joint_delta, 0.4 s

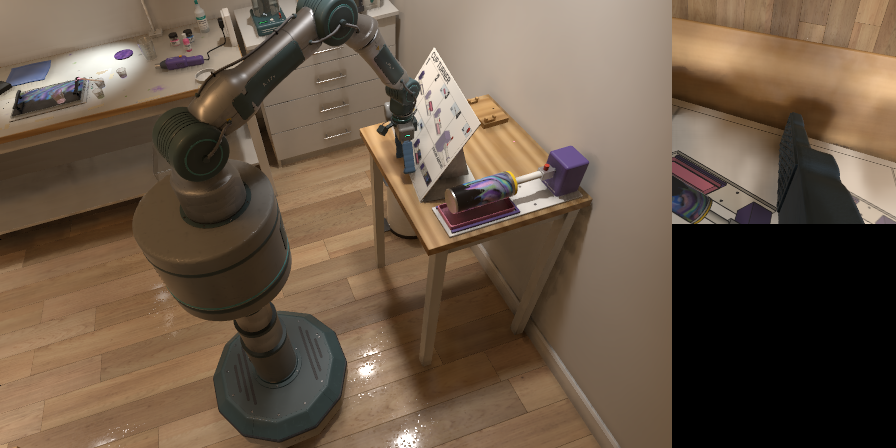R joints -19 65 82 0 33 30, 622 204 870, 0 0 -100, 18 98 0, 88. Torso joints 353. Base. Camera 124 -820 1843, 15 64 -75, 94 -34 -10

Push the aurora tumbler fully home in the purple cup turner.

R504512472498517472500
